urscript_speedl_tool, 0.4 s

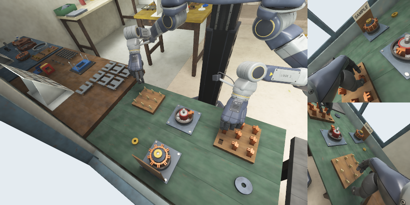R -157 513 614, 0 100 0, -4 0 -100, 52, tips 15 14 124, 24 81 126, 6 80 125, -10 40 66, -21 39 59. L 210 567 299, 0 100 0, 54 0 84, 9, tips 15 -30 124, 15 -64 126, 6 -44 74, -10 -40 66, -21 -39 59. Base. Camera 1441, -13 77 63, 99 17 0

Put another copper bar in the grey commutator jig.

speedl(in_tool([0.000, 0.000, 0.000, 0.00, 0.00, 0.00]), a=5) # right
rq_move(118) # right
set_thumb([0.000, 0.000, 0.000]) # right
set_index([0.000, 0.000, 0.000]) # right
set_middle([0.000, 0.000, 0.000]) # right
set_ring([0.000, 0.000, 0.000]) # right
set_little([0.000, 0.000, 0.000]) # right
speedl(in_tool([0.001, -0.004, 0.012, 0.00, 0.00, 0.00]), a=5) # left
rq_move(231) # left
set_thumb([0.000, 0.000, 0.000]) # left
set_index([0.000, 0.000, 0.000]) # left
set_middle([0.000, 0.000, 0.000]) # left
set_ring([0.000, 0.000, 0.000]) # left
set_little([0.000, 0.000, 0.000]) # left
set_base([0.000, 0.000, 0.000])
